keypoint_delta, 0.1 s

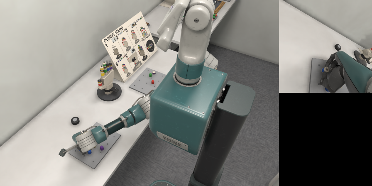R -285 1033 627, -1 100 0, -54 -1 84, 4, tips 18 32 106, 19 60 108, 6 43 68, -10 40 61, -21 40 55. Base. Camera 1809, 0 71 70, 100 0 0

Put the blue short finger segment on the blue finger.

R500492501499501503503501496t500503498i500495497m500500498r500500498l500500499 B500500500
